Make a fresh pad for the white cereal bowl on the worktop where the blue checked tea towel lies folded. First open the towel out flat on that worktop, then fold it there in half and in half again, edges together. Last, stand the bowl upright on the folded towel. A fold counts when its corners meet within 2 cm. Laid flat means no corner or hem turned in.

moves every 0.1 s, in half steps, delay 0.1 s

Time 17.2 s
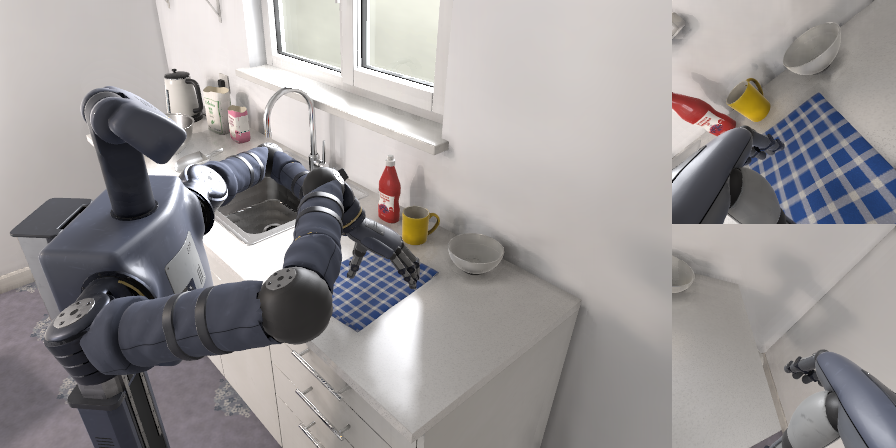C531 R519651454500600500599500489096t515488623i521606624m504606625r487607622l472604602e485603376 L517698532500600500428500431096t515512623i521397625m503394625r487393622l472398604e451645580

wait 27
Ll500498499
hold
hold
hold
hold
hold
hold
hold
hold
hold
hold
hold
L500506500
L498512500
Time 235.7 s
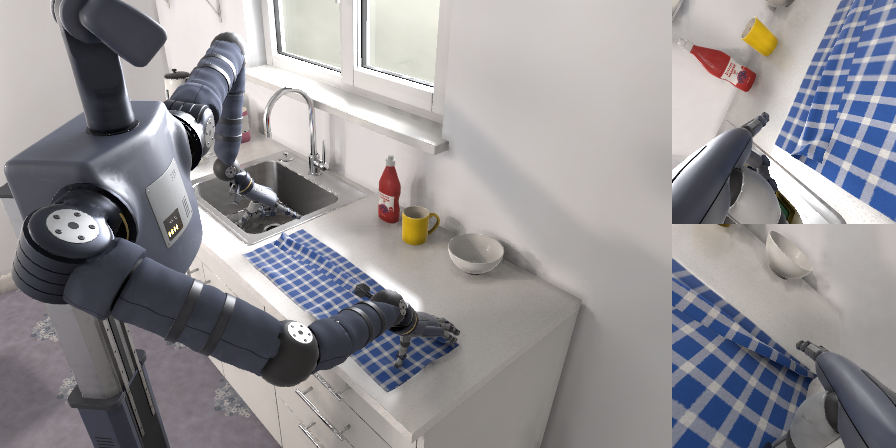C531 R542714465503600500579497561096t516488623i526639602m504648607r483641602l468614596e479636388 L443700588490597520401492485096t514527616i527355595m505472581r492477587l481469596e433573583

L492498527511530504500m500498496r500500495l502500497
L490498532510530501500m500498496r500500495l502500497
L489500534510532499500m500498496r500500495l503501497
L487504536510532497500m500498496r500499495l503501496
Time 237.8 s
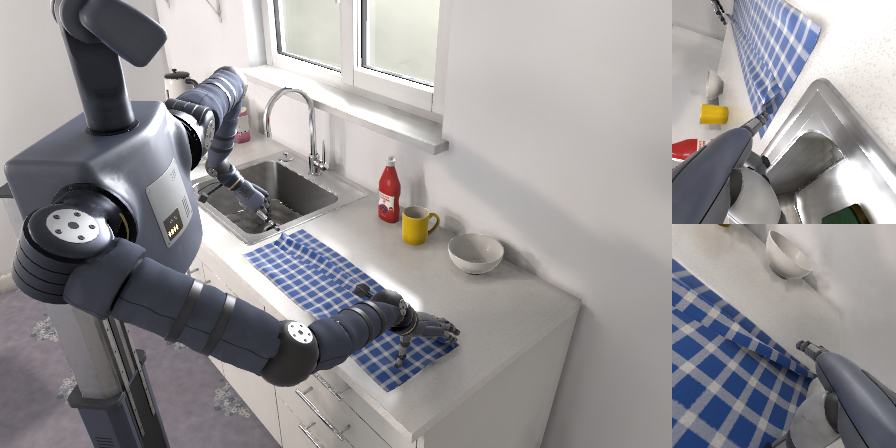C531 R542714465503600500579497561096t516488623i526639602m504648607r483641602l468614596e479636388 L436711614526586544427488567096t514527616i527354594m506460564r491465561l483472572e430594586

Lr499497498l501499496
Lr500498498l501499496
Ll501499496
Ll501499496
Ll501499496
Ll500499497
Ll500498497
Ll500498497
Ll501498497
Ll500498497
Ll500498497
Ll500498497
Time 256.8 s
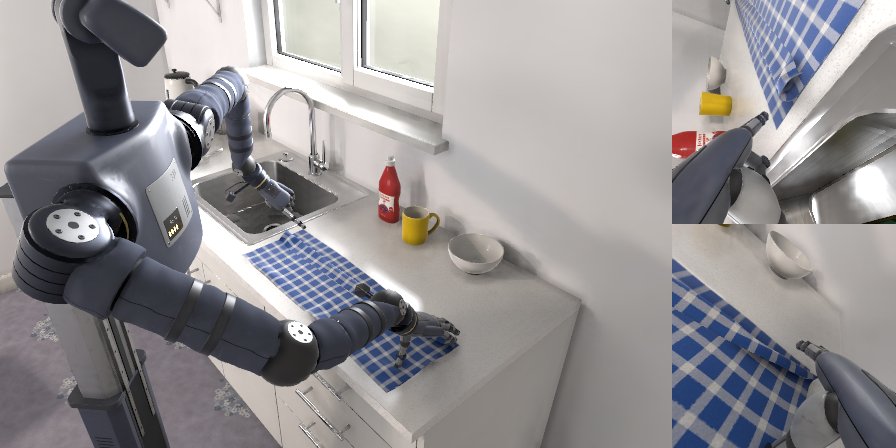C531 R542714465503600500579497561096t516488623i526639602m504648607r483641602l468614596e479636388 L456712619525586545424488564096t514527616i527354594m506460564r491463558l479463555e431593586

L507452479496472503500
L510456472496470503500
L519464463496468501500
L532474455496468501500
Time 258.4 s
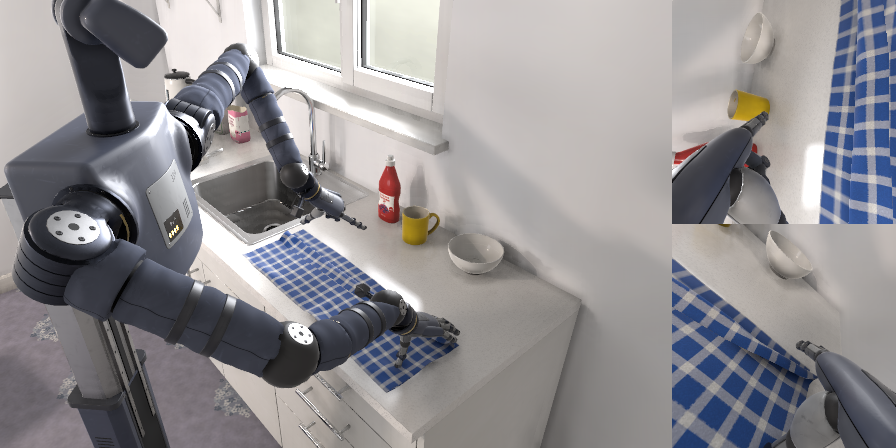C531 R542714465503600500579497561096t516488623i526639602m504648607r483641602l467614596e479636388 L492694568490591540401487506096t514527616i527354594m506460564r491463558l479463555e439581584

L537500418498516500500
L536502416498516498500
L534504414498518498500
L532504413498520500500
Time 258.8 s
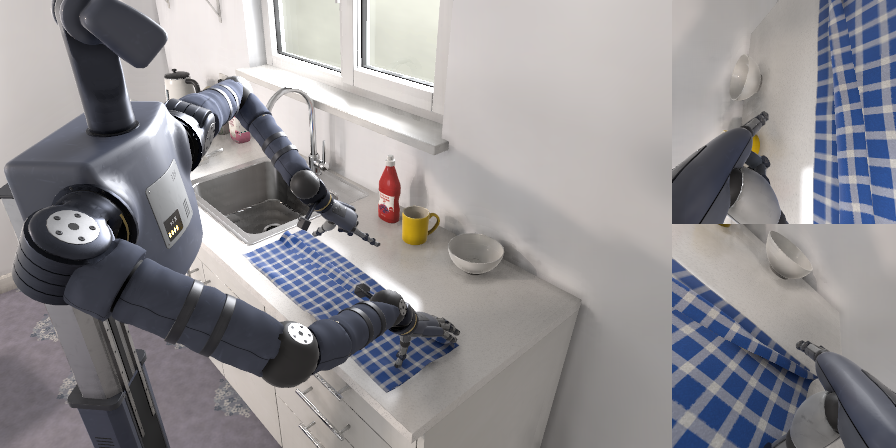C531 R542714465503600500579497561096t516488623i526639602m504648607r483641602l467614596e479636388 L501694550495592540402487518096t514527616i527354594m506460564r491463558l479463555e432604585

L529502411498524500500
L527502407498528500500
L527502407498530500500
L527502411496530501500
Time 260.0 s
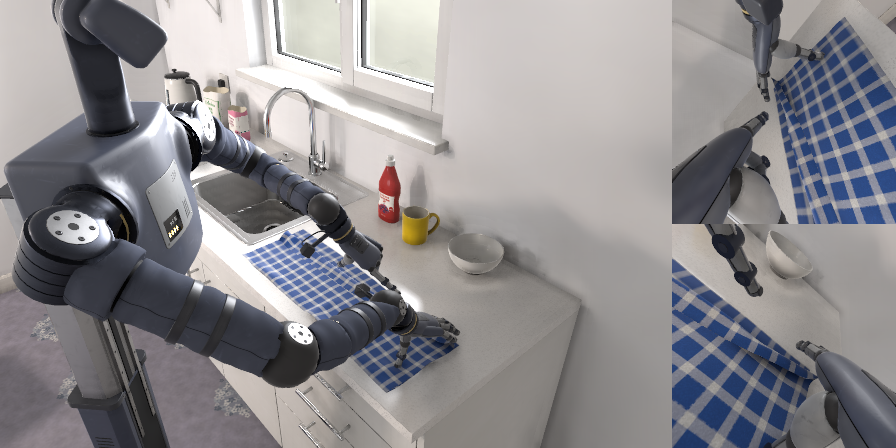C531 R542714465503600500579497561096t516488623i526639602m504648607r483641602l468614596e479636388 L514695509509593535417487555096t514527616i527354594m506460564r491463558l479463555e440640569

hold
Li499509510
Li497509510
Li497506506
Li497504504
Li499504504
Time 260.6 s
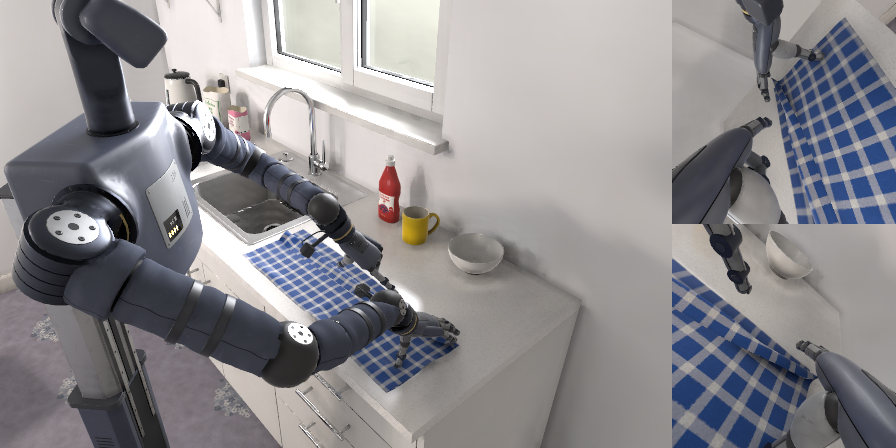C531 R542714465503600500579497561096t516488623i526639602m504648607r483641602l468614596e479636388 L514695509509593535417487555096t514527616i524362603m506460564r491463558l479463555e440641569

hold
Li500505504
Li499505504
Li499505504
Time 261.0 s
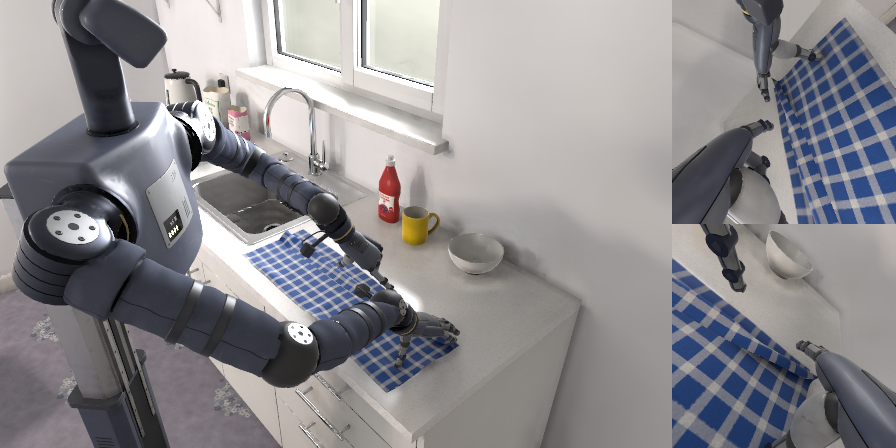C531 R542714465503600500579497561096t516488623i526639602m504648607r483641602l467614596e479636388 L514695509509593535417487555096t514527616i523367608m506460564r491463558l479463555e440641569

Li499505504
Li500505504
Li500505504
Li500505504
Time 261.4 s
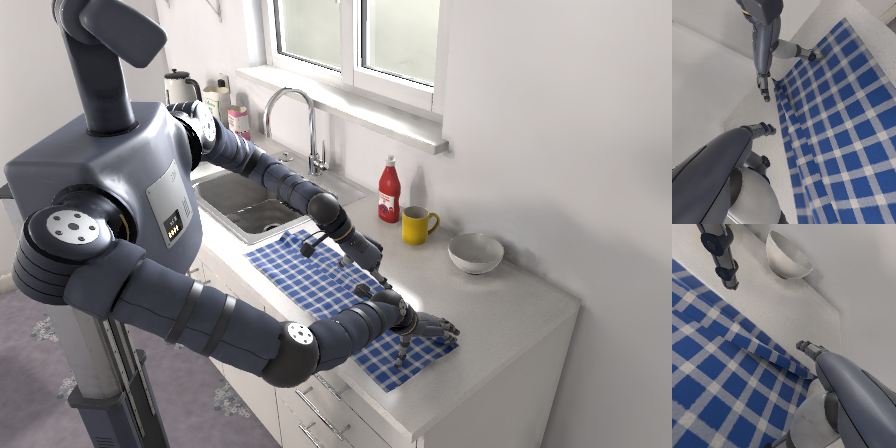C531 R542714465503600500579497561096t516488623i526639602m504648607r483641602l468614596e479636388 L514695509509593535417487555095t514527616i522374613m506460564r491463558l479463555e440641569

Li500505503
Li499506503
Li499507504
Li499505503
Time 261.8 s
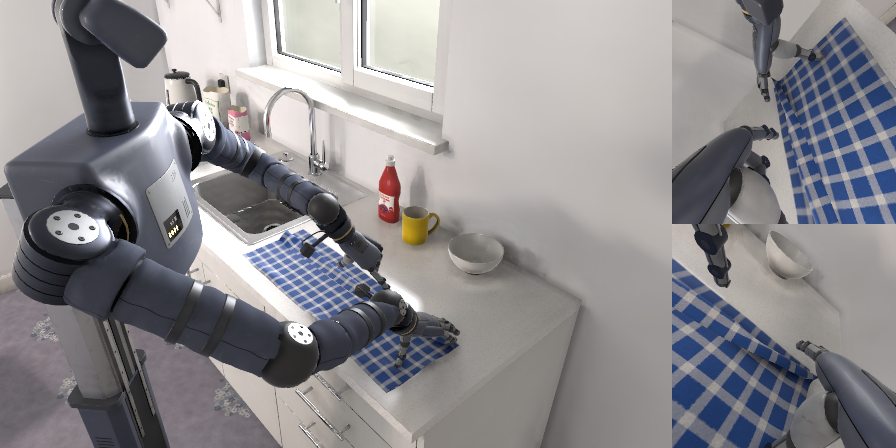C531 R542714465503600500579497561096t516488623i526639602m504648607r483641602l468614596e479636388 L514695509509593535417487555092t514527616i522381617m506460564r491463558l479463555e440640569

Li500506503
Li500506503
Li500506503
Li500506502
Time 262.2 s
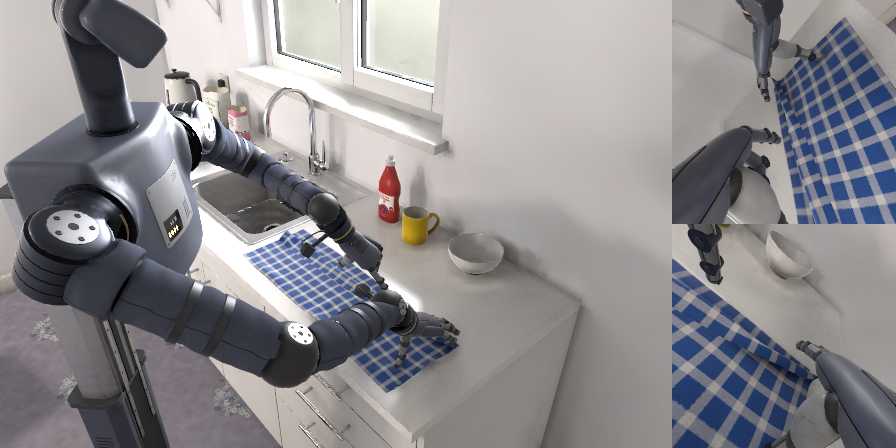C531 R542714465503600500579497561096t516488623i526639602m504648607r483641602l467614596e479636388 L514695509509593535417487555088t514527616i521387621m506460564r491463558l479463555e440640569

Li500506502
hold
Li500505502
hold
hold
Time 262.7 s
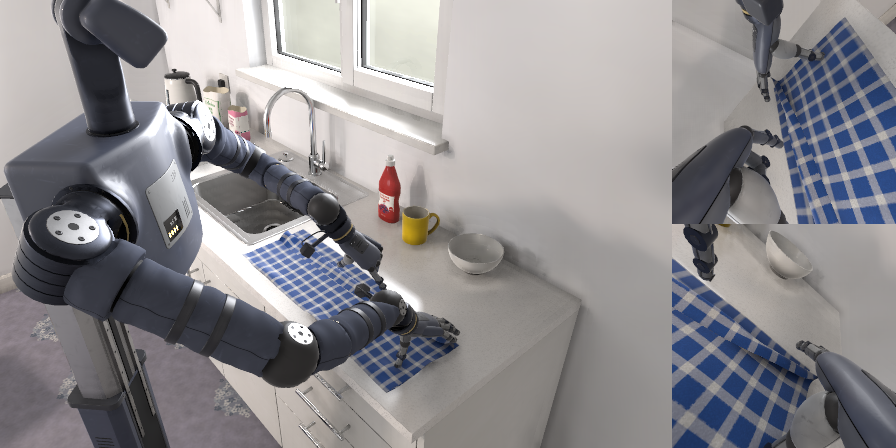C531 R542714465503600500579497561096t516488623i526639602m504648607r483641602l467614596e479636388 L514695509509593535417487555085t514527616i521395624m506460564r491463558l479463555e440641569

Li499500500
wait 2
Li500499500
hold
Li501498499
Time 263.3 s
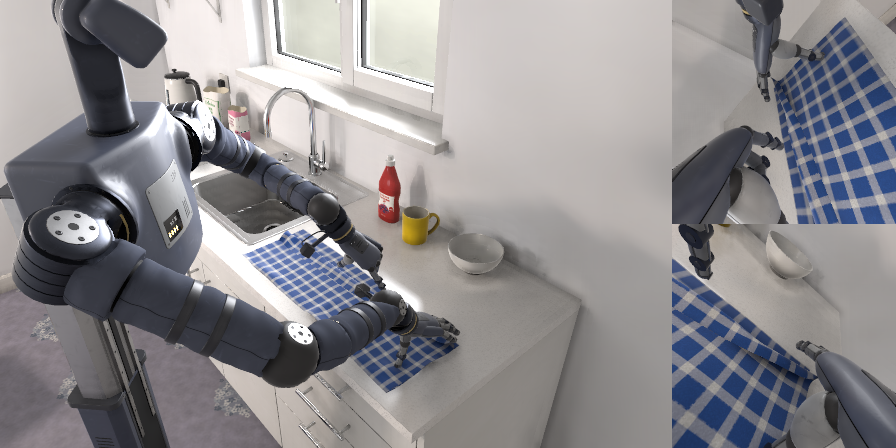C531 R542714465503600500579497561096t516488623i526639602m504648607r483641602l468614596e479636388 L514695509509593535417487555084t514527616i520396625m506460564r491463558l479463555e440641569

hold
hold
hold
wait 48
R500502498 L503506495498504502500
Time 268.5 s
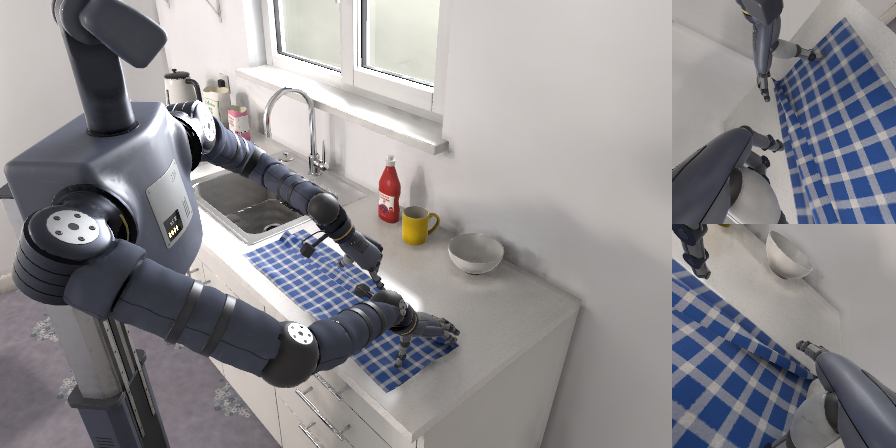C531 R542714465503600500579497561096t516488623i526639602m504648607r483641602l468614596e479636388 L514695509509593535417487555083t514527616i521398625m506460564r491463558l479463555e440641569

R500500498 L506510489496508503500
R502496498 L510516482495510505500
R500490498 L513522478495514507500
R500486498 L515530476491518507500
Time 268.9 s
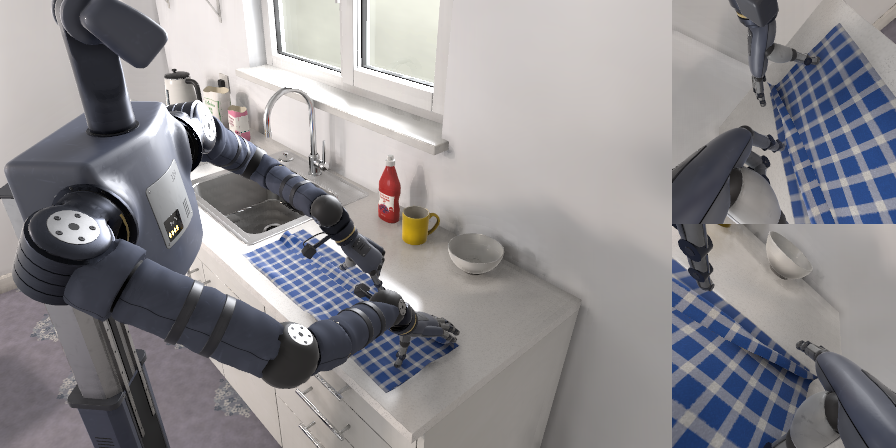C531 R542713465503600500579497561096t516488623i526639602m504648607r483641602l468614596e479636387 L516697507509594533421487559083t514527616i521398625m506460564r491463558l479463555e442641568

R499482496 L512534474489520508500
R498480488496498503500 L507536479491516507500
R495478482491498507500 L502536484495512507500
R492482473489500510500 L502528488496506503500
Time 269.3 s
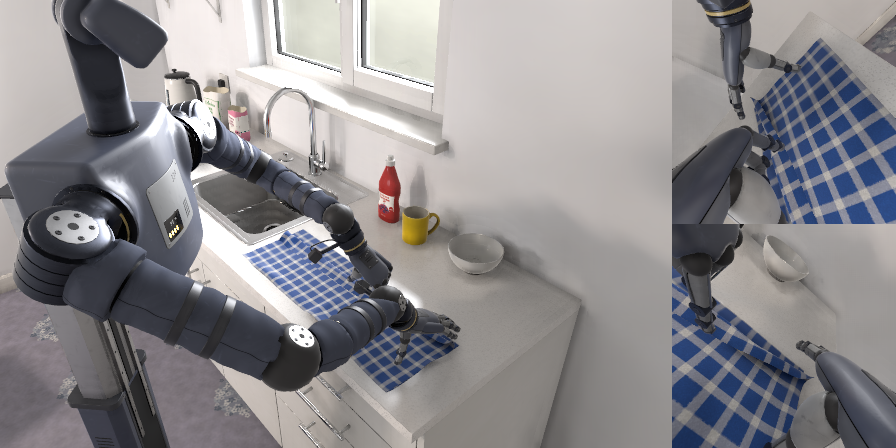C531 R541710464503600500579498561096t516488623i526639602m504648607r483641602l467614596e480634385 L518705502507596526430486570083t514527616i521398625m506460564r491463558l479463555e445643565

R489486465489498510500 L501520492498502500500
R488488459491498509500 L499516496
R488488459491500507500e498490470 L501514494
R489490465493500505500 L499510496
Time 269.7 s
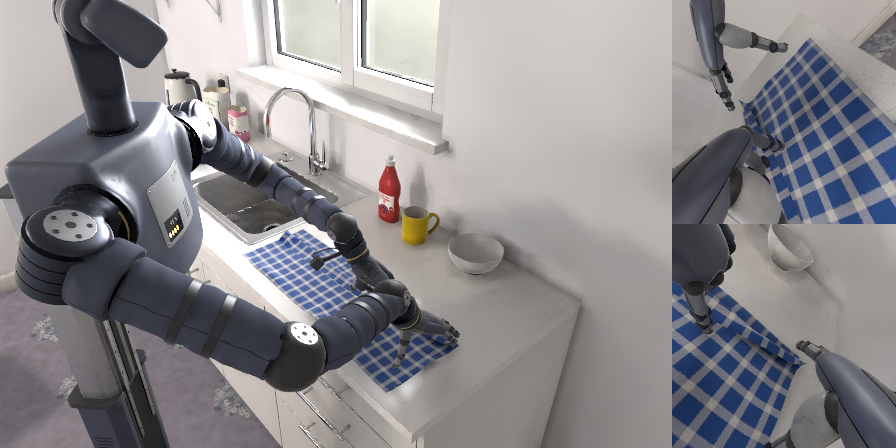C531 R539706456496600492578508562096t516488623i526639602m504648607r483641602l467614596e482630380 L518710500506597524432486572083t514527616i521398625m506460564r491463558l479463555e446645563

R492492473495500505500 L500506498
R495496480497500505500 L498504500
R497498490
R499500494 L500502502
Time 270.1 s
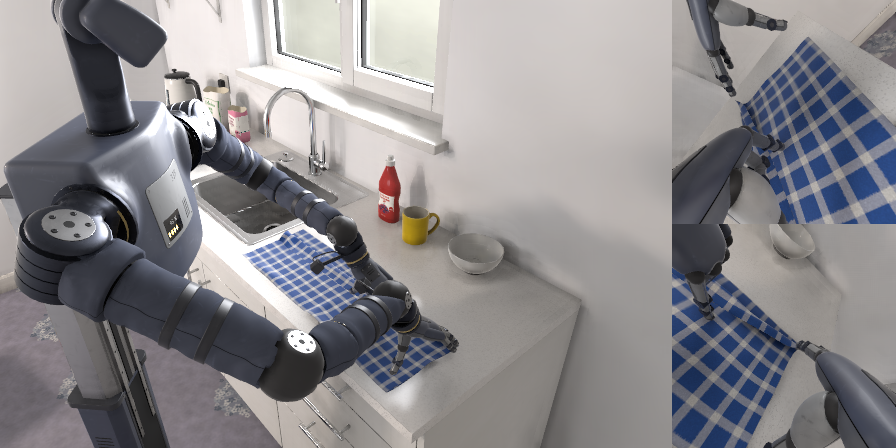C531 R537704450493599488578513561096t516488623i526639602m504648607r483641602l467614596e482628375 L518711499506597524432487572083t514527616i521398625m506460564r491463558l479463555e445646562

hold
hold
hold
Rt499491497i501502497m500488510r502488510l503493505
Rt498485494r503488510l502492506
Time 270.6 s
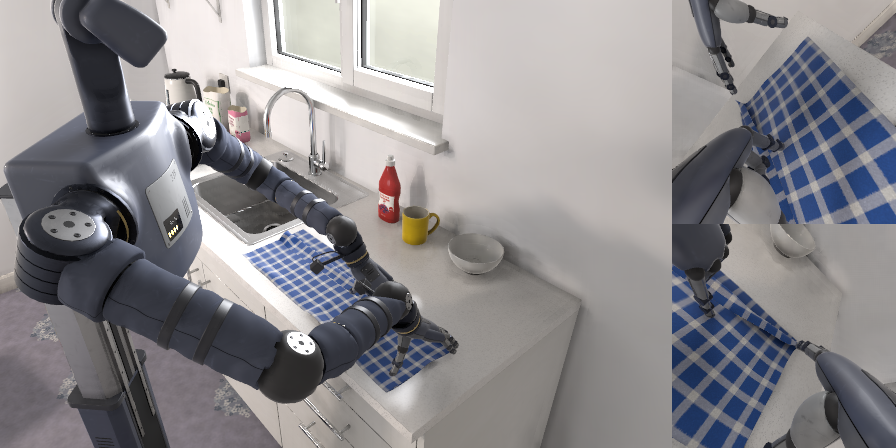C531 R537704449493599487578514561096t516488623i526639602m504648607r483641602l467614596e482628375 L518711499506597524432487572083t514527616i521397625m506460564r491463558l479463555e445646562

Rm499487510r502488509l499489507
Rt499492496i500501499m499486508r500487508l496488507
Rm498486508r497487507l496487506
Rm498486507r494486507l497487505
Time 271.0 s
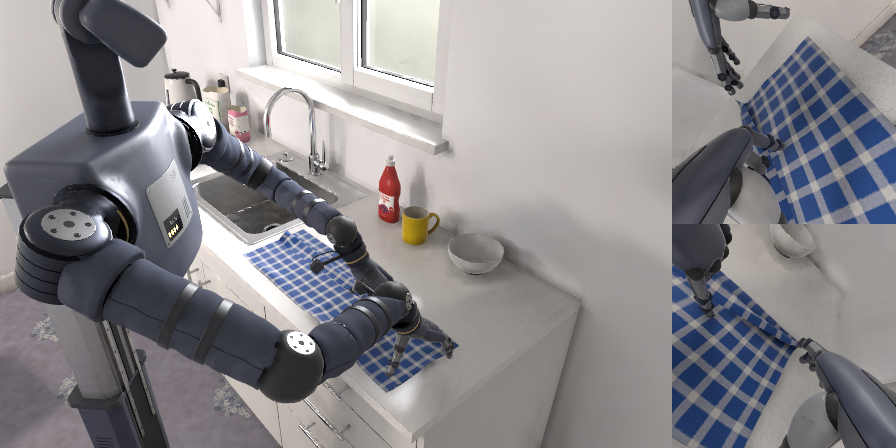C531 R537704449493599487578514561096t514475618i527641599m503632619r485626613l467601604e482628375 L518711499506597524432487572083t514527616i521397625m506460564r491463558l479463555e445646562

Rm500485506r496486506l498487505
Rm502485505r498486505l499487503
Rm502485504r501486504l501487502
Rm501485503r502486503l503488502
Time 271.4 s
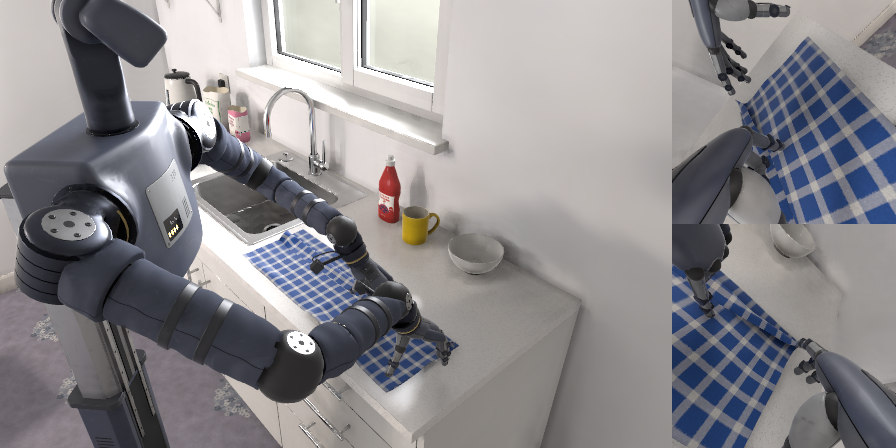C531 R537704449493599487578514561096t514473617i526642599m503613628r480608622l464583611e482628375 L518711499506597524432487572083t514527616i521397625m506460564r491463558l479463555e445646562

Rm500485502r502486502l505488501
Rm500485501r502486501l505489500
Rm500485500r502486501l505489499
Rm500485499r502486500l505489498
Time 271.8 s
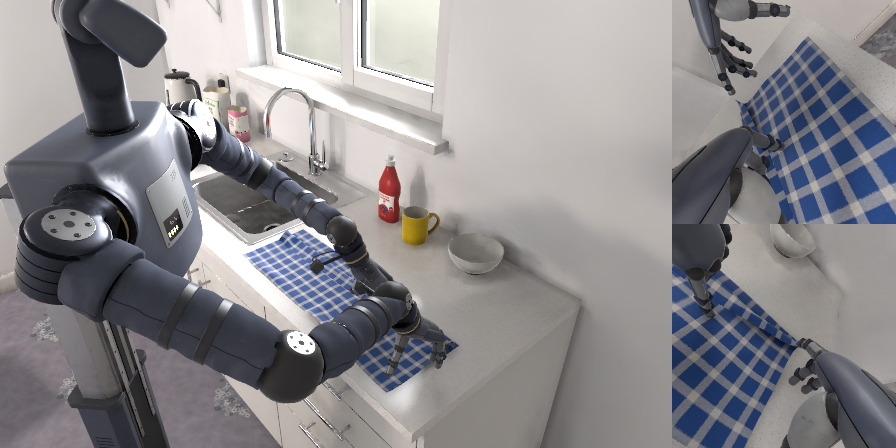C531 R537704449493599487578514561096t514473617i526642599m504594631r483590625l469567613e482628375 L518711499506597524432487572083t514527616i521397625m506460564r491463558l479463555e445646562

Rm500485498r502486499l505489498
Rm501485497r502486498l504489497
Rm501486497r502486497l504489496
Rm501486496r502487496l504489496
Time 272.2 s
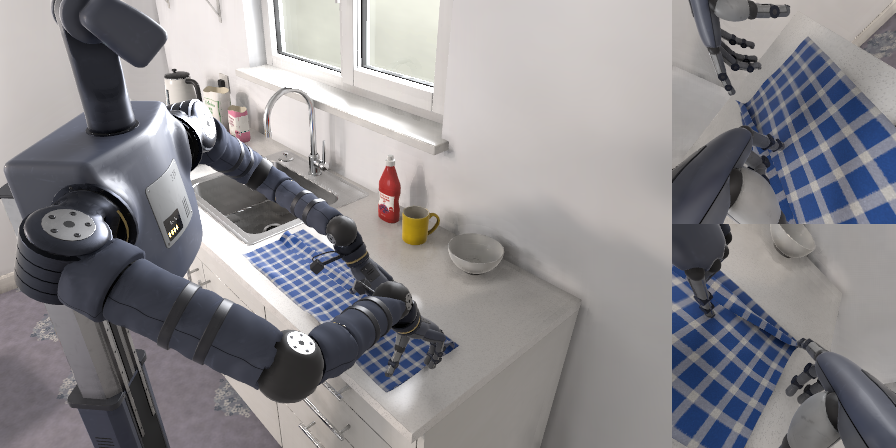C531 R537704449493599487578514561096t514473617i526642599m504575629r485573624l475554610e482628375 L518711499506597524432487572083t514527616i521397625m506460564r491463558l479463555e445646562

Rm500486495r502487496l504490495
Rm500487494r502487495l504490494
Rm500487494r501488494l503493495
Rm500488493r501488494l502494495
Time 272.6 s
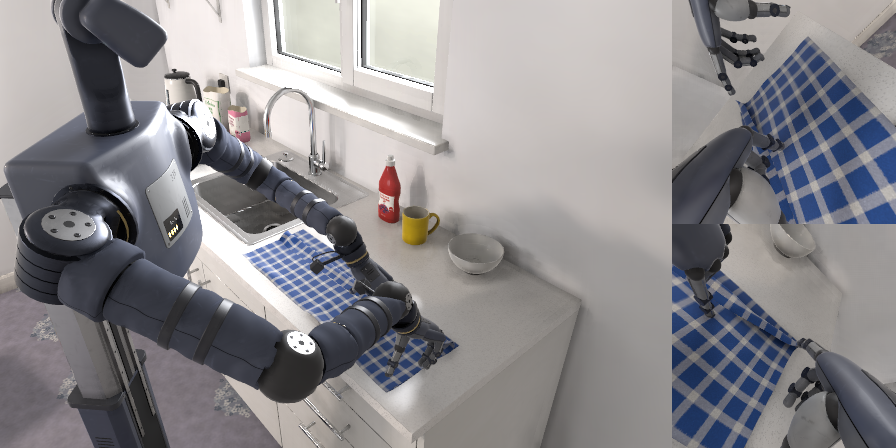C531 R537704449493599487578514561096t514474617i526642599m505558623r488556619l480540604e482628375 L518711499506597524432487572084t514527616i521397625m506460564r491463558l479463555e445646562

Rm500488492r501489493l502496496
Rm500489492r502489492l501497496
Rm501490491r502490492l501497497 L500502500
Rm501490491r502490491l501498497 L500504500
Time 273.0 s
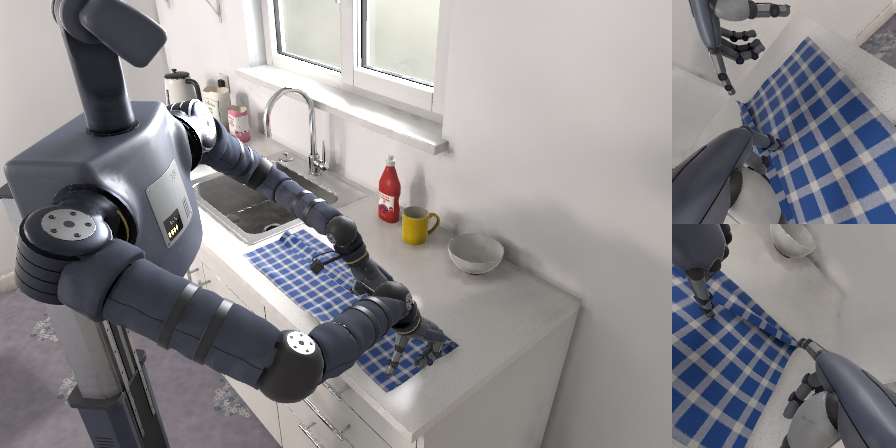C531 R537704449493599488578514561096t514473616i526642599m505543614r489541611l483534598e482628375 L518711499506597524432487572084t514527616i521397625m506460564r491463558l479463555e445646562

Rm500491490r501491491l501498496
Rm500492490r501492491l501499497
Rm500492489r501492490l501499497
Rm500495491r501493490l501499497
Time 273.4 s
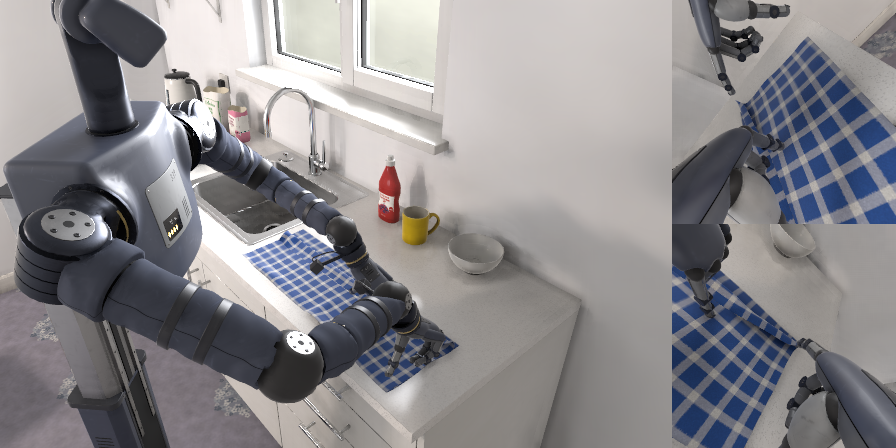C531 R537704449493599487578514561096t514473616i526642599m505531602r491531602l483530593e482628375 L518711499507597524432487572084t514527616i521397625m506460564r491463558l479463555e445646562

R500500500498500500500m500497493r501493490l501500497
R500504498498500502500m500499495r501494491l501501498
R499512494498500502500m500500495r500496492l502501498
R499520492497500505500m500500495r500497493l502501497
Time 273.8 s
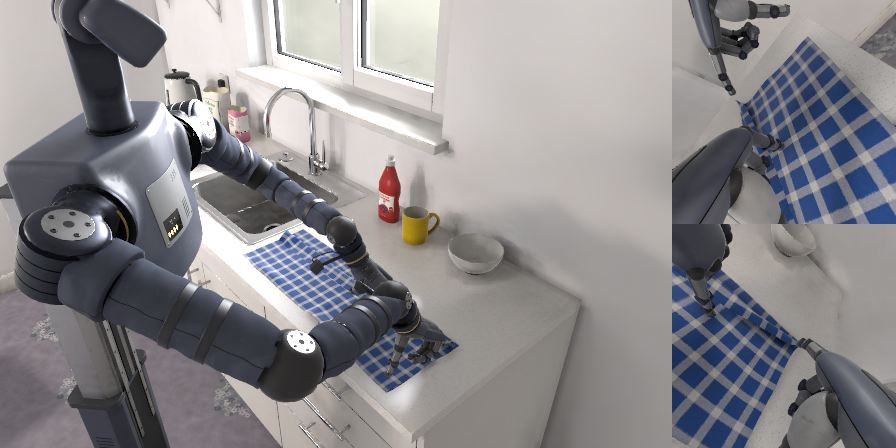C531 R537705449492599487578515561096t514473616i526642599m505526592r492525594l483527586e482628375 L518711499507597524432487572084t514527616i521397625m506460564r491463558l479463555e445646562

R499524494497500505500m500501496r500498494l502501497
R502526498497500505500m500501496r500499494l502501497
R502528502m500501496r500499495l502501497
R504524501m500501496r500499495l502501497
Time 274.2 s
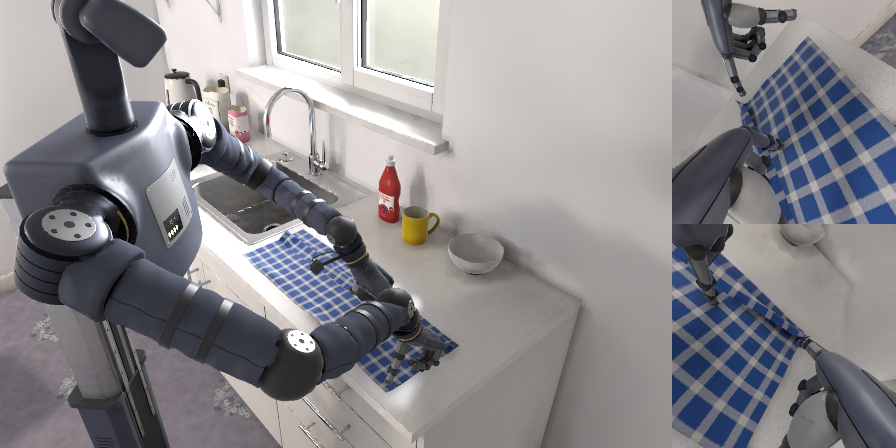C531 R537710447489598484577519561096t514473616i526641599m505527586r492523588l483526581e482630377 L518711499507597524432487572084t514527616i521397625m506460564r491463558l479463555e445646562

R506520501m500501496r500500495l502501497
R506514501m500501496r500500495l502501497
R504508499m500501496r500500496l501501496
Rm500502496r500501496l501501496
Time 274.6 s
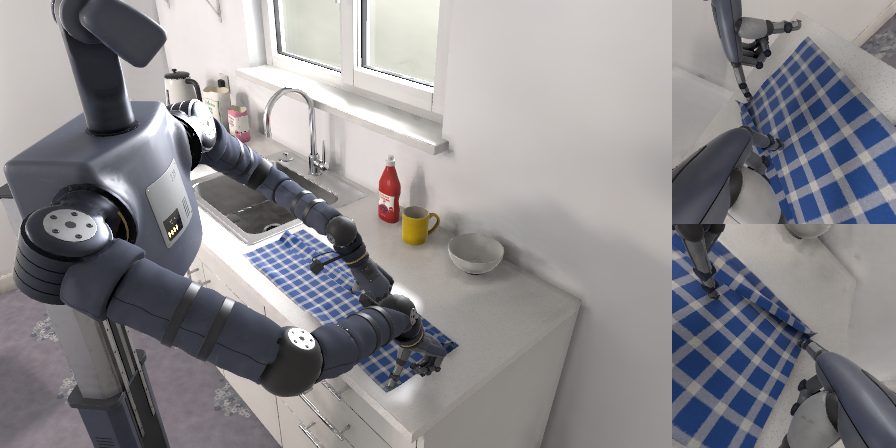C531 R537714448488598484577519561096t514473616i526641599m505528581r492523583l483527576e481631380 L518711499507597524432487572084t514527616i521397625m506460564r491463558l479463555e445646562

R502500500m500502496r499501496l501501496
Rm500502496r499501496l501501496
Rm500502496r499501496l501501496
Rr500501496l501501496
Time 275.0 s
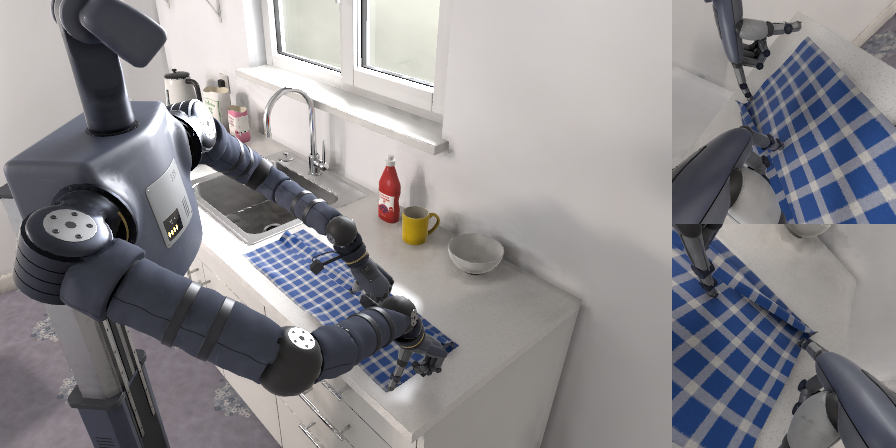C531 R538714447489598484577519561096t514473616i526641599m506530576r492524578l483528571e481632380 L518711499507597524432487572084t514527616i521397625m506460564r491463558l479463555e445646562

R503502504m500502497r500501496l501501496
R505502505m500502497r500502496l500501497
R507502509m500502497l500501497
R510502511m500503497r499502497l500501497
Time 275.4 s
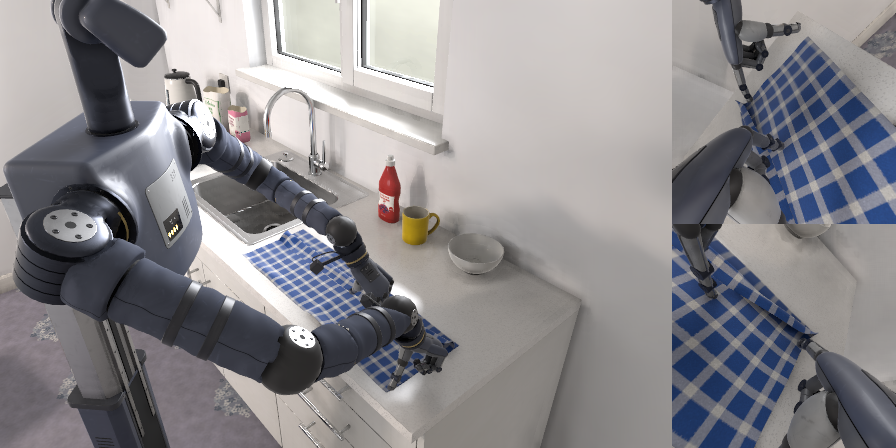C531 R538715448489598484577519561096t514473616i526641599m506533571r492525573l483529566e481632381 L518711499507597524432487572084t514527616i521397625m506460564r491463558l479463555e445646562

R510502513m500503497r499502497l500502497
R512500512m500503497r499502497l500502497
R514498512m500503497r500502497l500502497
R516498510m500503497r500502497l500502497
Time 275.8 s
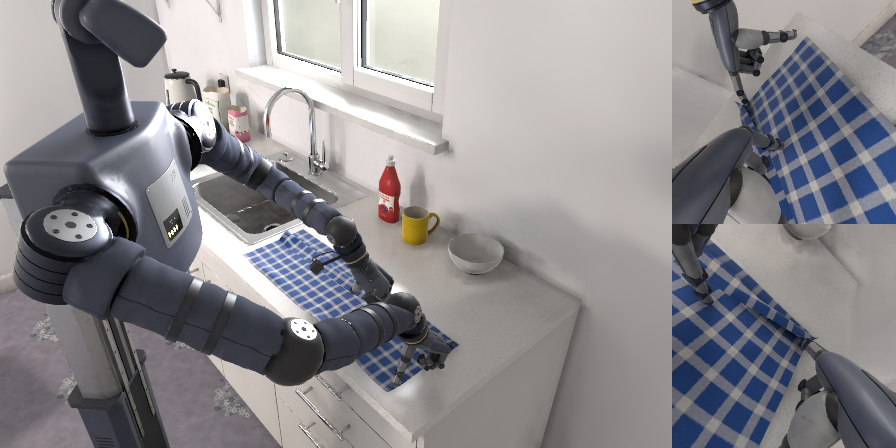C531 R540715451488598484577519561096t514473616i526641599m505536567r491528569l481531562e482632386 L518711499507597524432487572084t514527616i521397625m506460564r491463558l479463555e445646562

R516498512m500503497r500502497l500502497
R514498510r499502497l500502497
R512498510r499503497l500502497
R509496507l499502497
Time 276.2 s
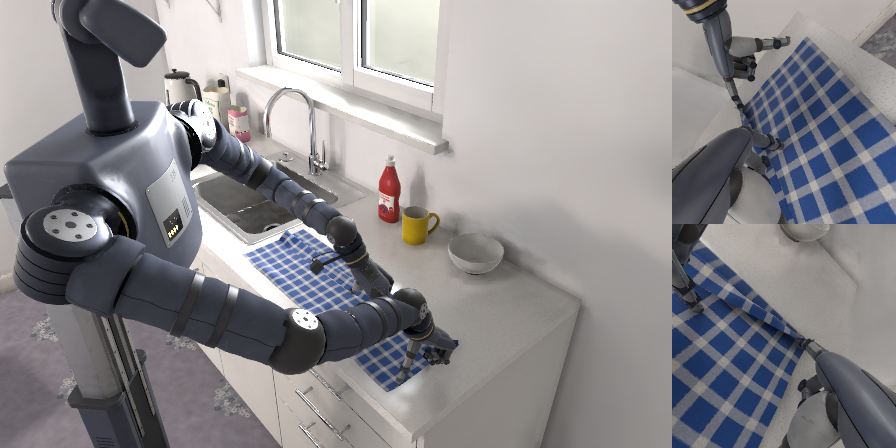C531 R543714453488598484577519561096t514473616i526641599m505540564r491530566l481534559e482631390 L518712499507597524432487572084t514527616i521396625m506460564r491463558l479463555e445646562

R507496505r500503497l499502498
Rr500503497l499502498
hold
Rr499503497l500501499
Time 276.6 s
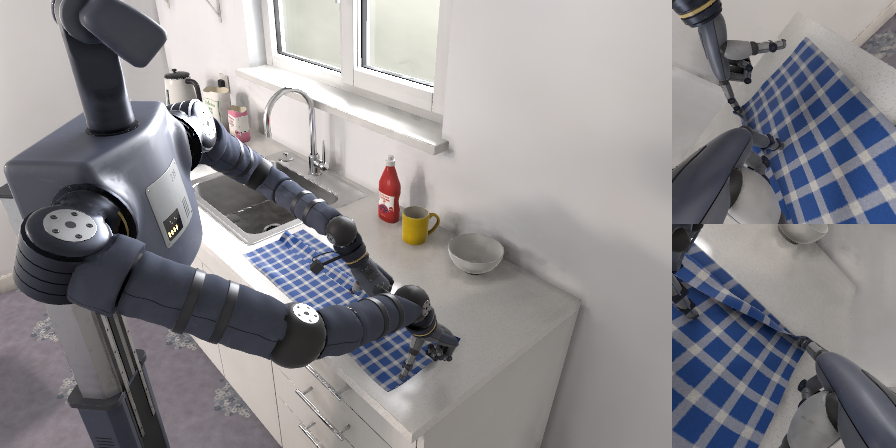C531 R545714455489598484577519561096t514473616i526641599m505540564r491534562l479537555e482631393 L518712499507597524432487572084t514527616i521396625m506460564r491463558l479463555e445646562

Rr499503498
Rr499503498
R502500500
R504500501
R505500503
R507500503
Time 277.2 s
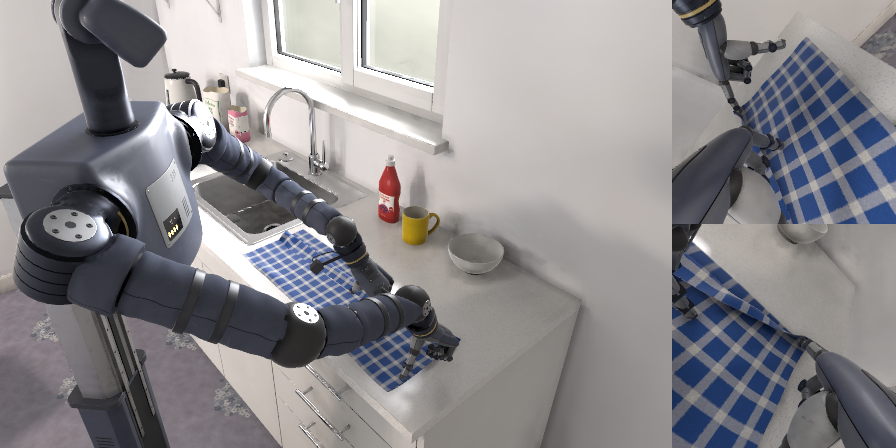C531 R545714455489598484577519561096t514473616i526641599m505540564r490538559l479538554e482631393 L518712499507597524432487572084t514527616i521396625m506460564r491463558l479463555e445646562

R509502505
R507506507
R505508507
R505508503
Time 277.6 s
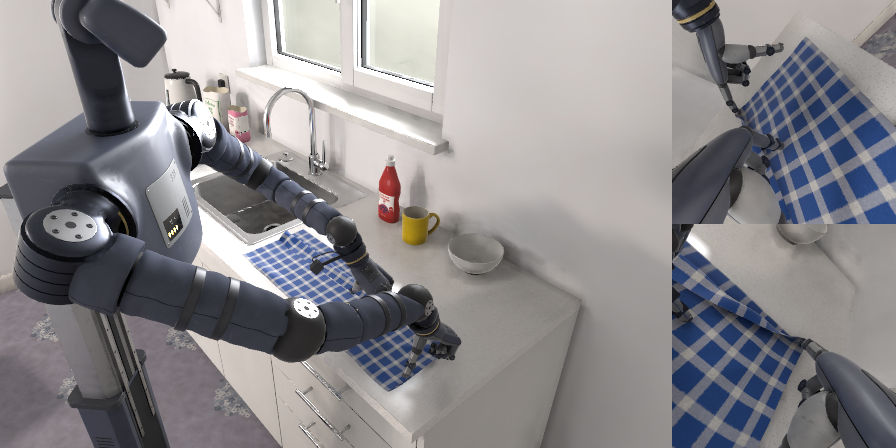C531 R547714456489598484577519561096t514473616i526641599m505540564r490538559l479538554e482631396 L518712499507597524432487572084t514527616i521396625m506460564r491463558l479463555e445646562

R504508501
R502506502
hold
R500504500
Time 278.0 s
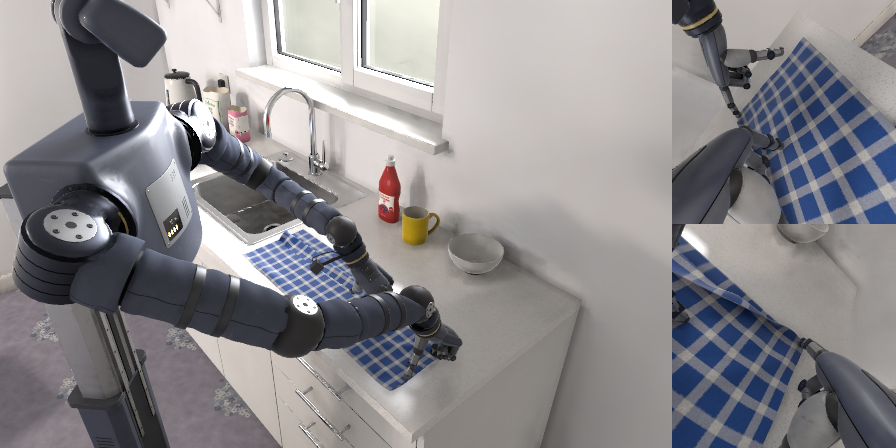C531 R547715456489598484577519561096t514473616i526642598m505540564r490538559l479538554e482632398 L518711499507597524432487572084t514527616i521396625m506460564r491463558l479463555e445646562

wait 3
R500504498
hold
hold
R500504500
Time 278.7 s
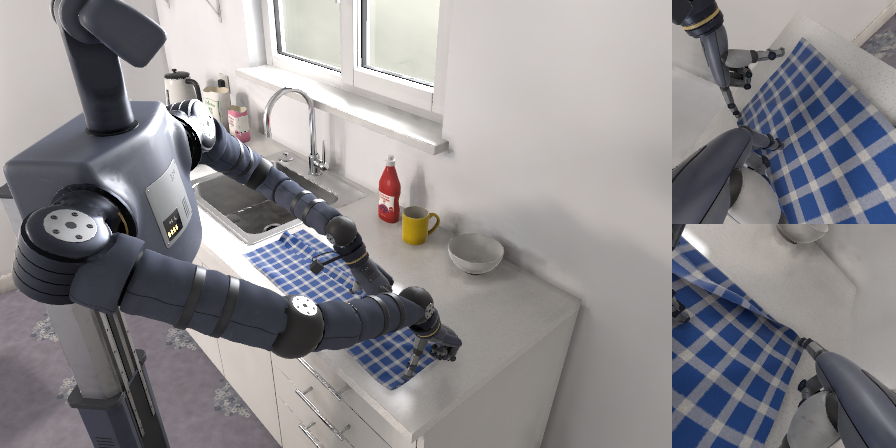C531 R547716456489598485577518561096t514473616i526643598m505540564r490538559l479538554e481632398 L518711499507597524432487572084t514527616i521396625m506460564r491463558l479463555e445646562

hold
L502502500
L506500499500500502500
L514496498501500504500
L523492495501500508500
L529490492501498508500
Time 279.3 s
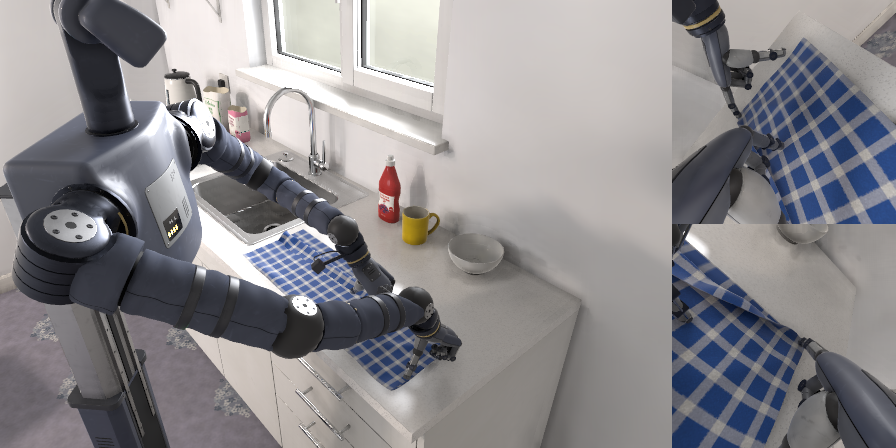C531 R547716457489598485577518561096t514473616i526643598m505540564r490538559l479538554e481632398 L520711499506597524432486572084t514527616i521396625m506460564r491463558l479463555e446646561

L535492491
L537498493500500502500
L537502493
L538502495
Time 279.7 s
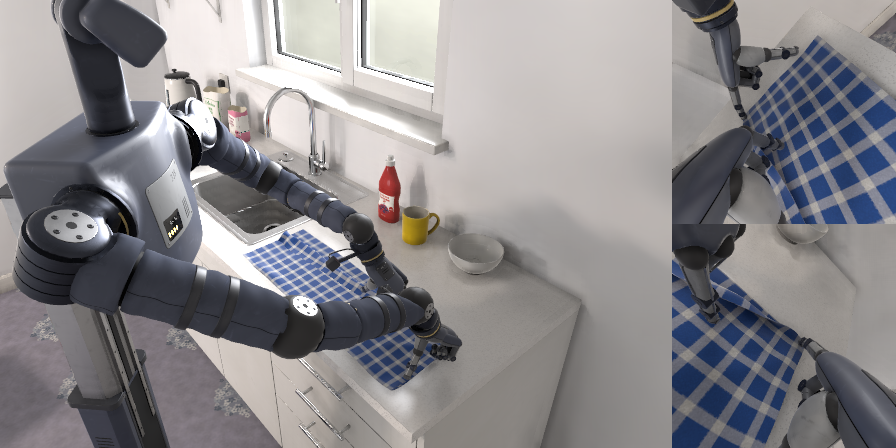C531 R548716457489598485577518561096t514473616i526643597m505540564r490538559l479538554e481632398 L527710498501597524433483572084t514527616i521396625m506460564r491463558l479463555e453647557

L540500494
L540500498
L535502507
L529502520
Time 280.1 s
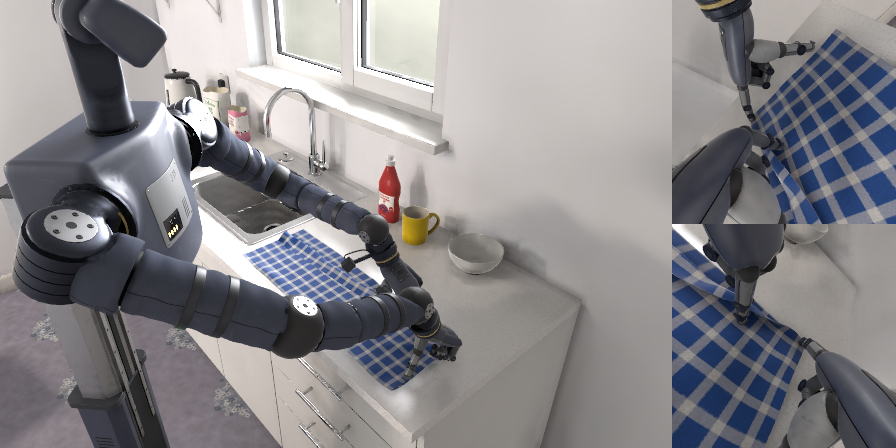C531 R547716457489598485577518561096t514473616i526643597m505540564r490538559l479538554e481632398 L535710497501597524433483572084t514527616i521396625m506460564r491463558l479463555e458648553

L520502529
L509500535500498500500
L499498535502490498500
L488498532503484495500
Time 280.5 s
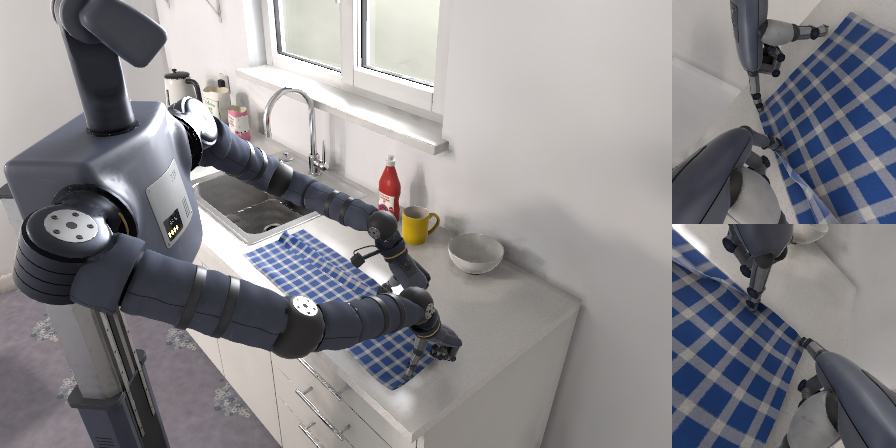C531 R548716457489598485577518561096t514473616i526643597m505540564r490538559l479538554e481632398 L540710502501597524432483572084t514527616i521396625m506460564r491463558l479463555e460647553

L476500528503484495500
L471500524504482497500
L473500522504480497500
L473502524505480495500
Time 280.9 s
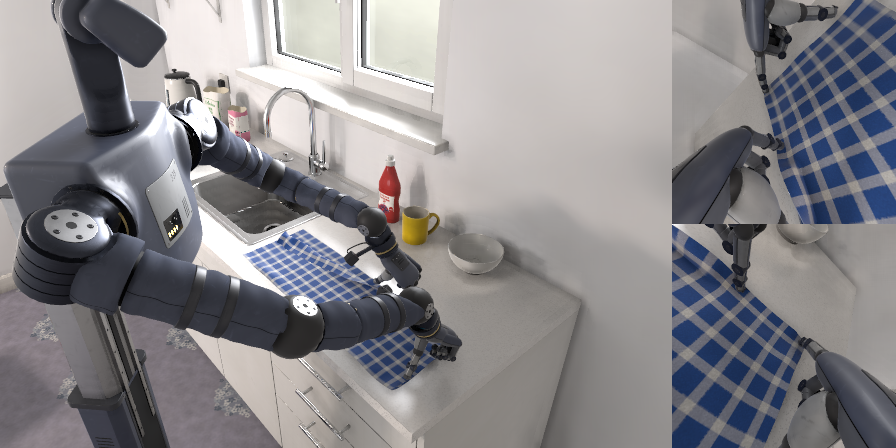C531 R548716457489598485577518561096t514473616i526643597m505540564r490538559l479538554e481632398 L535710509500596527423483562084t514527616i521396625m506460564r491463558l479463555e454646558

L473502526505480495500
L472502526504478497500
L471502524504478497500
L473502522506478497500
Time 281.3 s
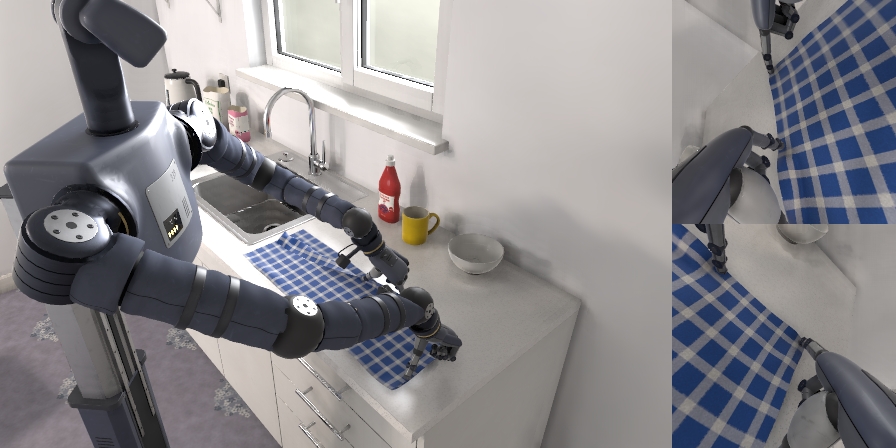C531 R547716457489598485577518561096t514473616i526643597m505540564r490538559l479538554e481632398 L529710515499596530414484548084t514527616i521396625m506460564r491463558l479463555e447646561

L476500518504482497500
L482500513504486497500
L487500508504490497500
L492500503502494500500
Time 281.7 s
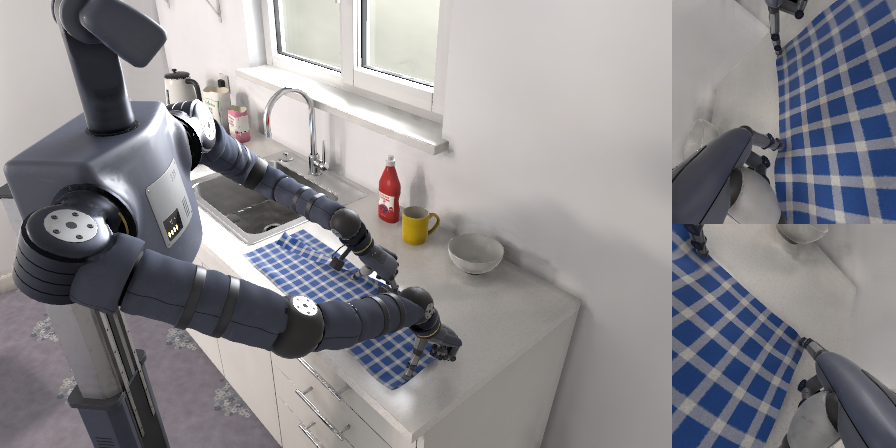C531 R547716457489598485577518561096t514473616i526643597m505540564r490538559l479538554e481632398 L523710519497595532408485535084t514527616i521396625m506460564r491463558l479463555e442646563

hold
hold
hold
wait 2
L493502505500494500500
